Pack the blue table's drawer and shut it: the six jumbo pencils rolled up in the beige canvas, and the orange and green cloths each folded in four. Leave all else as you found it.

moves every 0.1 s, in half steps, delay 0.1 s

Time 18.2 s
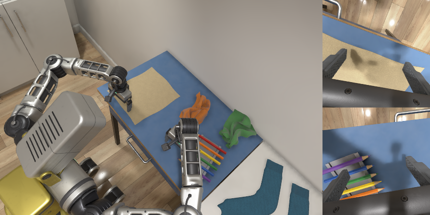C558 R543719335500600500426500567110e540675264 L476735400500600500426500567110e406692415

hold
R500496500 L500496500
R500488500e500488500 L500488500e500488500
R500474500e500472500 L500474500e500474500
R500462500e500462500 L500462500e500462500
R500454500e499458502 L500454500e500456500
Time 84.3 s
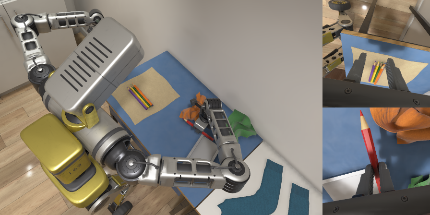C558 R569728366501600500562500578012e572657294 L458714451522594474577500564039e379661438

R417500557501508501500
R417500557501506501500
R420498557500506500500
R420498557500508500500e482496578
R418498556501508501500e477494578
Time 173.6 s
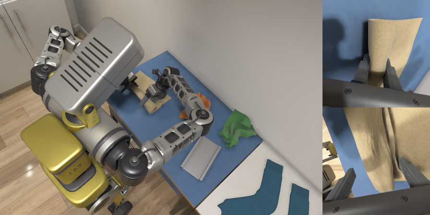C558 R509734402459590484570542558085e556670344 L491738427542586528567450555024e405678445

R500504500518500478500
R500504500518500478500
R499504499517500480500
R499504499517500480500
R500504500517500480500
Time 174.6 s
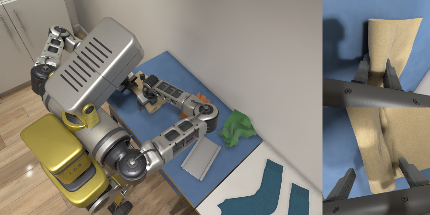C558 R509736401500598519577488563082e557658344 L491738427542586528567450555024e405678445

R499500499517500480497
R499498499517500480500
R500498500517500480497
R501500501517500480500
R503500503517500480497
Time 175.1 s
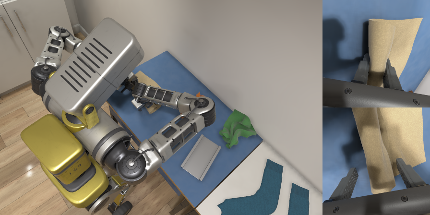C558 R508736401518593533572465560076e554655347 L491738427542586528567450555024e405678445

R504500502512500484500 L500500500500500500508
R501500501509500489497
R501500501
R500500500501500499497
hold
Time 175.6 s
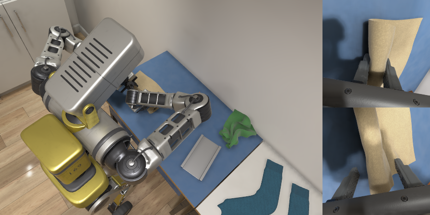C558 R509736402529586542567450555067e551656351 L491738427542586528567450555024e405678445

R500500500500500500497
hold
R500500500500500500497
hold
R500500500500500500497
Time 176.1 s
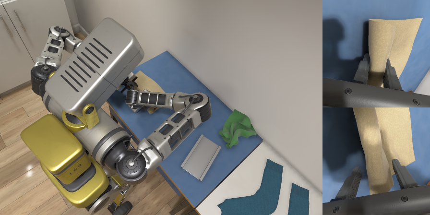C558 R509736402529586543567450555061e551656351 L491738427542586528567450555024e405678445

hold
R500500500500500500497
R501502501
R503502500500500500497
R503502500
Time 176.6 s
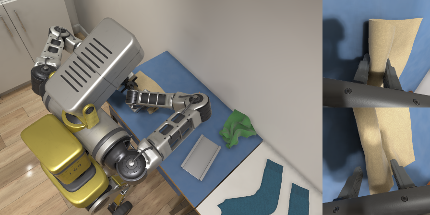C558 R509736402529586543567450555052e551656351 L491738427542586528567450555024e405678445

R501502501500500500497
R503504503
R501504501500500500497
R501502501
R501502501500500500497
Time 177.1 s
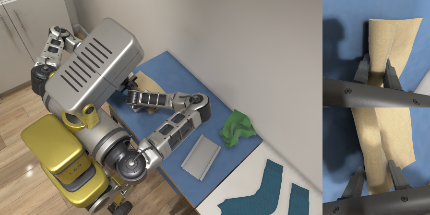C558 R510737403529586543567450555046e551656350 L491738427542586528567450555024e405678445

R501502501
R503502503500500500497
hold
R503502500500500500497
R503504500
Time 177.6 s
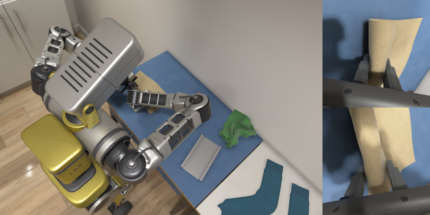C558 R510737403529586543567450555037e551657350 L491738427542586528567450555024e405678445

R501504501500500500497
R501502501
R501502501500500500497
hold
R501500501500500500497
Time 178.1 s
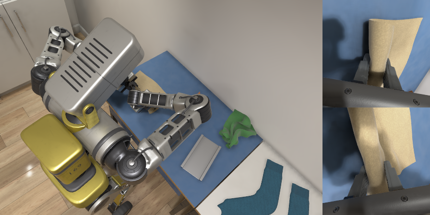C558 R511738403529586543567450555031e551657350 L491738427542586528567450555023e405678445

hold
R500500500500500500497
hold
R500500500500500500497
hold
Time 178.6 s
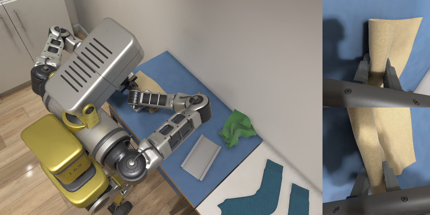C558 R511738403529586543567450555024e551657350 L491738427542586528567450555024e405678445

hold
hold
R500500500500500500497
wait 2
R500500500497500503500 L500500500497500503500
R500502500494500508500 L500502500493500507500
R500502500490500512500 L500504500490500512500
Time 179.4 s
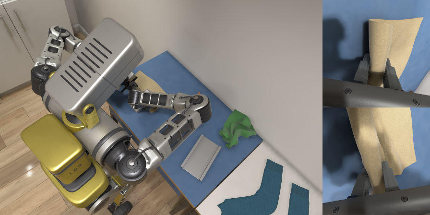C558 R511738403528587541568452556023e552657349 L491738427540588527568452556023e406678445

R499504499485500516500 L499504499486500518500
R499504499485500519500e510496488 L499504499485500519500
R499506499485500519500 L500504500485500519500
R500504500486500518500 L500504500485500519500
R499504499485500519500 L499504499484500518500
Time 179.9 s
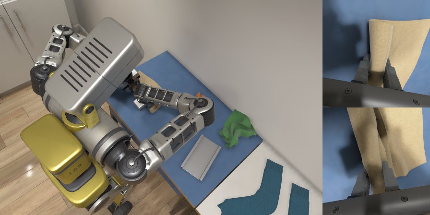C558 R511739403515594530574469560023e554657347 L491739427527595516574469560023e411676446

R499506499485500519500 L499504499484500518500
R499508499485500519500 L499504499485500519500
R499510499483500520500 L499506499485500519500
R497510497483500520500 L499506499485500519500
R497510497483500520500 L497504497485500519500
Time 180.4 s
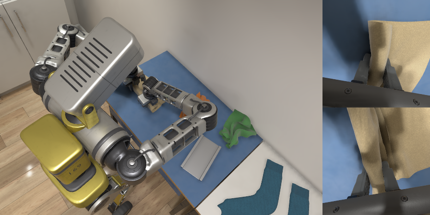C558 R510739403496599515577493563023e557659344 L491740427509600500577493563024e418675446

R497510497483500520500 L497506497483500520500
R497510497482500519500 L497506497483500520500
R497512497482500519500 L497506497483500520500
R496512496484500520500 L496506498484500520500
R496512496484500520500 L496506498484502520500
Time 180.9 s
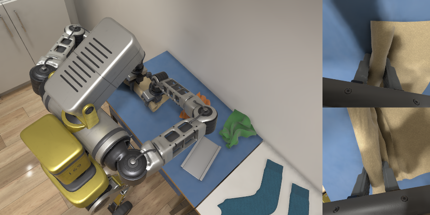C558 R511738403479598501576516563023e557664343 L491739427491599485576516563024e426675446

R495512494482500519500 L496502498484502520500
R495512494481500520500 L496502498485500519500
R495512494482500522500 L499502499485500519500
R495510494483500520500 L499500499486500521500
R495510494482500519500 L497500500486500521500
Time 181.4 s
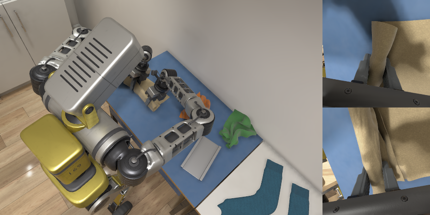C558 R510737403461591488571538559023e556670345 L490739427474592471571539558024e435677444

R492510494482500519500 L497500500485500519500
R492510494482500519500 L496500498485500519500
R493510493483498520500 L499498499485500519500
R493510493483498520500 L499498499485500519500e540500485
R493510493482500519500 L499498499485500519500e540490485
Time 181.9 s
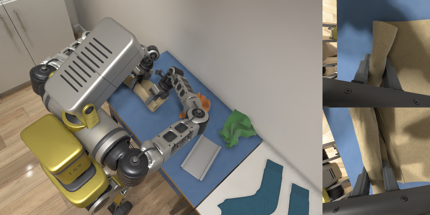C558 R510736403446580475563558552023e551675348 L490738426458580458562559551024e444678440

R492510494482500519500 L499498499485500519500
R497500497485500519500 L500496500486500518500e543496479
R497498497485500519500 L500496500486500518500
R499496499484498518500 L500496500486500518500e547500471
R499498499488498514500 L497500500488500514500e542492475
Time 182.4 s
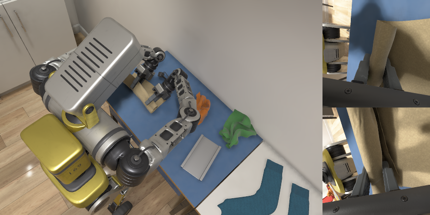C558 R509737402433564464550576541023e543682354 L490737426444565448550576541024e456678434

R499498499492500510500 L500498500492500510500e534488477
L501498501
hold
hold
R500500500501498499490 L500500500501498499500
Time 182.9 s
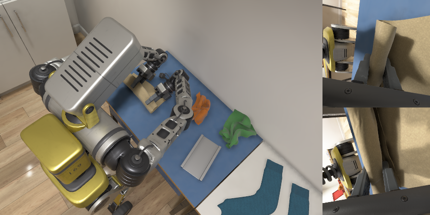C558 R509736402429558460545581537023e541683355 L490737426441559445546581537023e461676431

R500500500503498494506 L500500500504498496510
R500500500506500492500 L499500501507500493506
R500500500508500490505 L500502500508500490500
R501500501510500488500 L503500500509500486505
R504502502513500485505 L503500503512500484509
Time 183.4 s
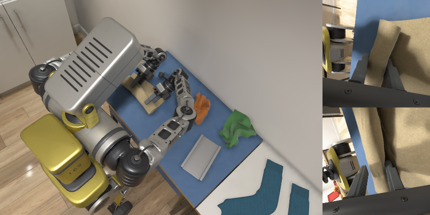C558 R509736402432563462549577541034e544681353 L489737426444564447549577541029e457673434

R506500503515500484500 L504500504514500482500
R504502504514500482505 L506502503514500482505
R504502504514500482500 L506500503515500484500
R507502505515500484505 L504502504515500484506e472470514
R507500505515500484500 L505500506514500482500
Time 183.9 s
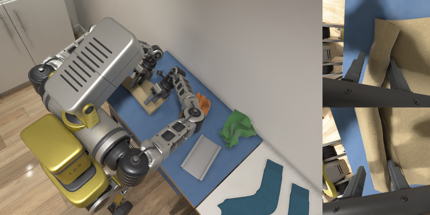C558 R510736403444578471560562550044e550676349 L490737427455578457561562550043e449666440

R504502504512502484507 L505502506512500484506
R504500504512500486500 L504500504512498486500
R504502504509500489506 L506500503509500489506
R505500506509500489500 L507500505509500489500
R504500504509500489506 L506500503508500488507
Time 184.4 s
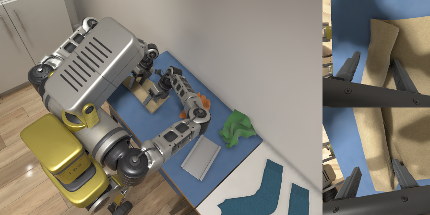C558 R511736404456588482569545556061e554671346 L492737428468589467569545556061e443660443

R506500503509500489500e506482497 L504500504509500489500
R507500505509500489507 L504500504508500490506
R506500503507500493500 L504500504506500492500
R504500504506500495506 L504500504505500493507
R504500504505500493500 L504500504506500495500
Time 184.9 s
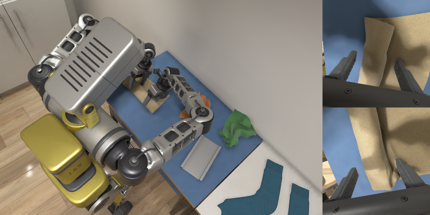C558 R513737405465593489572534560080e556667345 L493737429477594474573534559081e439658444

R503500503505500493507 L506500503506500495506
R503500503503500494500 L504500502505500493500
R504498502505500493504 L503500503505500493504
R501496501508500490500 L501496504508500490500
R501494501510500488500 L500494500510500488503
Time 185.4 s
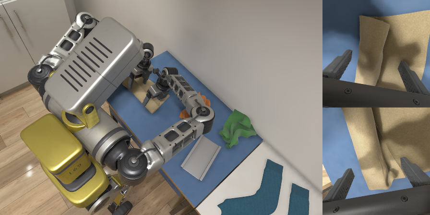C558 R514736406470595493574528561091e556666345 L494737430482596478574528561091e437657444

R500492500513500485500 L500492497512500486500
R497490497513500485505 L499490499512500484503
R497488497515500484500 L497488497514500482500
R497488497514500482500 L497488497514500482500
R499492499509500486500 L499490499512500486500
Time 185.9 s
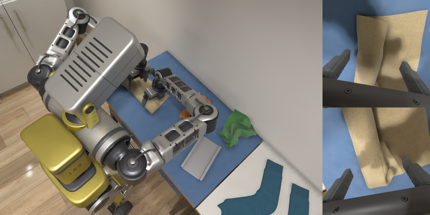C558 R514734406486599507577507563096e558658343 L494734430498600491577507563097e428652446

R499494501506500492500 L499494499508500490500
R500498500504500496500
hold
R500500500
hold
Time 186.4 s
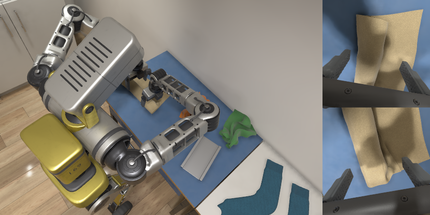C558 R513733406491599511577500563096e557657343 L494733429504600496577500563097e426651446

R500498500500502500497 L499498501500500500495
R507496502499506499500 L498494510501506501500
R514492506496512498490 L495490521503512503487
R522488510494520497500 L493484534504520502500
R528482513494528497490 L492478545506526503490
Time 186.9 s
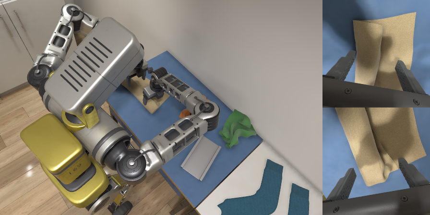C558 R516731407494599509583500556083e557655343 L493730434502600497583500556079e425650446

R532482514493532495500 L492478545506528503500
R532484517493532495493e490482509 L495484539503528503495
R526488517494532497500 L499492528501530501500
R520492517496532498496 L501496518503530500496e501494499
R516494512497534500500 L499496514501530499500
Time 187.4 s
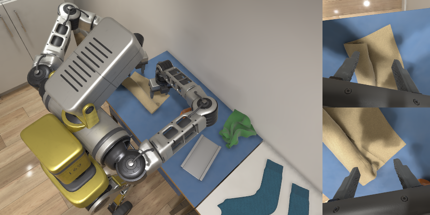C558 R524727411499600505596500528062e555652346 L492727443500600500595500531060e423649446

R512496510499534501495 L501496513500530500496
R511498512499532501500 L501500513500530500500
R511498512497532500495 L502500511500530500495
R511498512499532499500 L501498513500528500500
R511498512499532499496 L501498513500528500496
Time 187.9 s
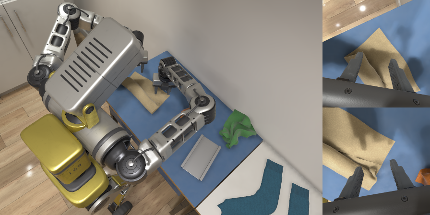C558 R527726414500600503600500496052e553652348 L492726447500600500600500502051e423650446

R511500512499532501500 L501500513500530500500
R509500513499532501495 L501500513500530500495
R511500515499534499500 L501500513501530501500
R509500513499534499495 L502500514500530500496
R511500512499532501500 L504500513500530500500
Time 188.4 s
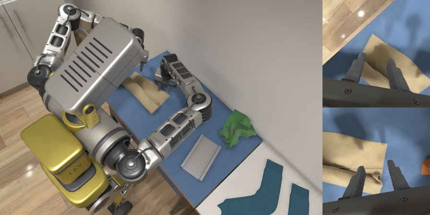C558 R530726418500600502593500464038e551653350 L492726450500600500596500473038e423651447

R511500512499532501495 L502498511500528500496
R509500513499532501500 L502498511500528500500
R509500513497530500500 L501500513500528500500
R508500512499524499500 L501500510500524500500
R505500506500518500500 L501500507500516500500
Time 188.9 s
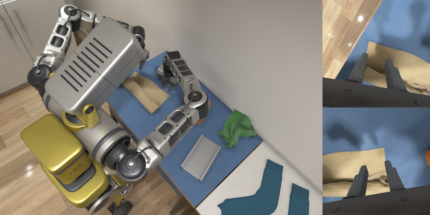C558 R533726421500600500580500440033e548654353 L493726454500600500586500449034e423652447

hold
R501500501500502500500 L501500501500502500497
hold
R500500500 L500500500
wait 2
R500510500 L500510500
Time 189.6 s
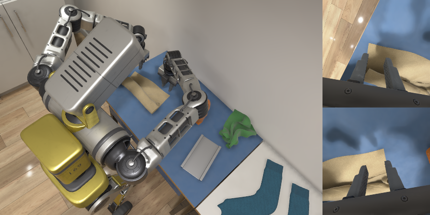C558 R533726422500600500577500436033e548654353 L493726454500600500584500446031e424652447

R500522500 L499524499500498500500
R501538501500498500500 L500538497500496500500
R500548503 L500548497e511516501
R500546503 L501546499500496500500e513512499
R501538501500498500500 L501538499e508516500
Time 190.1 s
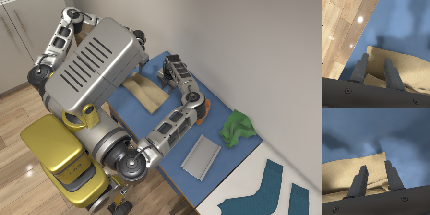C558 R533734422500600500578500437033e547658354 L493734454500600500585500448031e425655447

R500526500 L500526497e506512500
R500518500 L500518500e503508500
R500514500 L500514500
R500512500 L500512500
R500510500 L500510500
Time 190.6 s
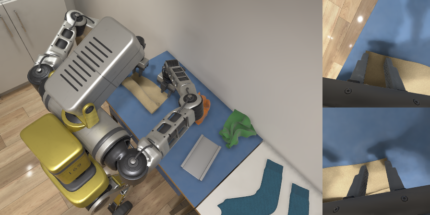C558 R533741422500600500578500438033e546663355 L493741453500600500586500449031e427658447

R500506500 L500506500
R500506500500500500497
hold
hold
hold
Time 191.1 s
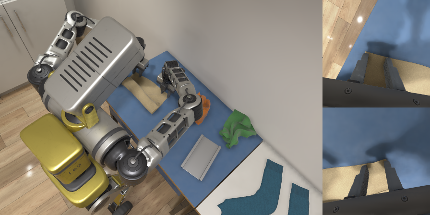C558 R533742422500600500578500438031e546663355 L493742453500600500586500449031e427659447

hold
R499504501500500500495 L501504499500500500495
R497504503500500500490 L503504497500500500490
R497504503 L503504497
R497504503500500500497 L503504497500500500496
R496504501 L504504496
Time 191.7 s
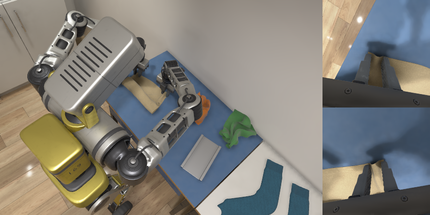C558 R533742423500600500578500438018e545663356 L494742453500600500586500449017e428659447

R496504501500500500494 L504504496500500500495
R496504504 L504506496
R496504504499500501497 L503504497499500501497
L504504496
R496504501500500500497 L504506496500500500497
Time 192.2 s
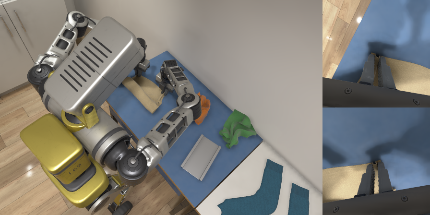C558 R532742423500600500578500438009e544663356 L495742452500600500586500449009e429659447

R494504503 L504504496
R494504505 L503504497
R496504504 L503506497
R497504503 L503506497
R497504503 L503504497
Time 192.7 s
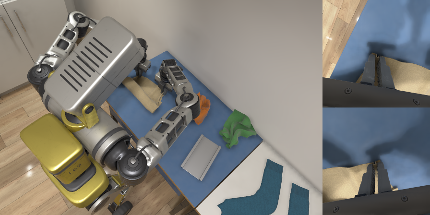C558 R531742424500600500578500438007e544664357 L496742452501600501586500449007e430659446

hold
hold
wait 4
R499502499 L500502500
R499498499501502499500 L499500499501500499500
R497490497504502496500 L497494497504502499500
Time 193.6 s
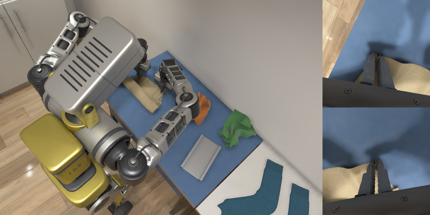C558 R530742424500600501578500438007e544663357 L497742451501600501586500449007e430659446

R497478494509502492500 L497484497509506495500
R496468493513504491500 L497476497512506492500
R495466491513504491500 L496474493513506491500
R495468491513504488500 L495476491516508491500
R492468488513504488500 L493478493516508491500
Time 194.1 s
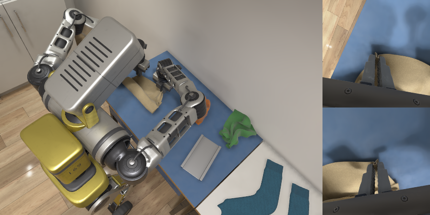C558 R529735423507599509577501436007e547656354 L496737450506599509584500445007e425655447

R489470488513504488500 L493480493513508491500
R489472485513504488500e501456489 L492482491512508489500
R485474484515504487500 L491484490513506488500e475486499
R484476482515504487500 L489486488515506489500
R482478481515504487500 L489486488513508491500
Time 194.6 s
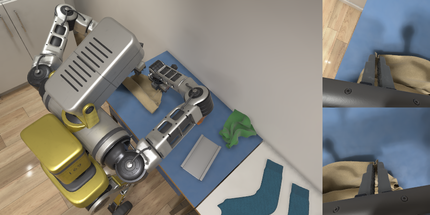C558 R526727419522595524574500432007e548643350 L493731447519595523579500439007e417650447

R482482481515504487500 L488490490513508491500
R480486481513504485500 L486492488513508488500
R480488478513504485500 L488494487513508488500
R480490478515504487500 L489496488513508488500
R477496478516504485500 L489498488512506489500
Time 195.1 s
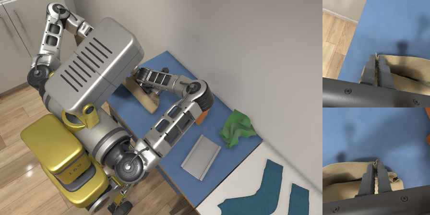C558 R520722413535587536571500430007e545636351 L490729444531589533574500433007e410651447

R477498478515504484500 L488500490512506489500
R480502478514506482500 L488500490513508488500
R480506478515506484500 L489502488513508488500
R480508478516504482500 L491504490512506486500
R481512479516502482500e470524530 L491504490512506486500e472534496
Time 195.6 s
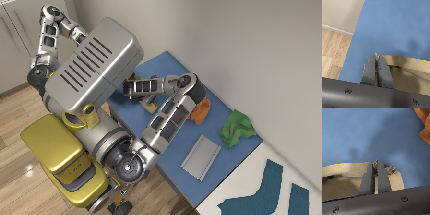C558 R514722407549574546568500427007e536637357 L487729441543580541569500428007e403656446

R481516482512500486500e485542525 L489506491512504486500
R482520484508500490500e493548520 L490508492510500488500
R486518488e498542513 L493510493
R490514492501500499500e503528506 L495508494501500499500
Re501516501 L497504497
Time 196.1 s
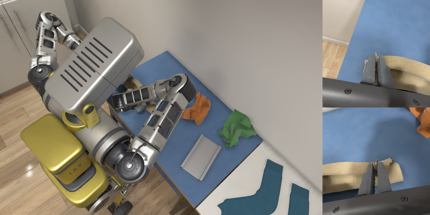C558 R510727402556565552568500426007e534647362 L484730439551572547568500426007e399662446

R499502499
hold
hold
R500500500493494498500 L500500500503506506500e494504500
R499500501487488498500 L501500499504514510500
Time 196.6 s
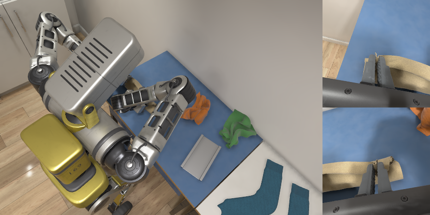C558 R509727402556564552568500426007e534648362 L484731438551572547568500426007e399662446

R500500503482482498500 L501500499504520516500
R500500503479476498500 L503500500503524519500
R499500501477474499500 L503500497502528520500
R497500503476474500500 L503500497500528521500
R499500501476474503500 L501500499498526521500
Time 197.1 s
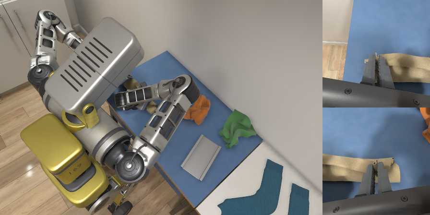C558 R509727403547573549581486444007e538642358 L485731438548579538548513413006e399658446

R499500501478474506500 L501500499496528520500e499488499
R499500501480474508500 L501500499496528520500e494498500
R499500501480474508500 L500502497495528518500
R499500501480472508500 L500500497494530517500
R499502501481472509500 L500500497494530517495
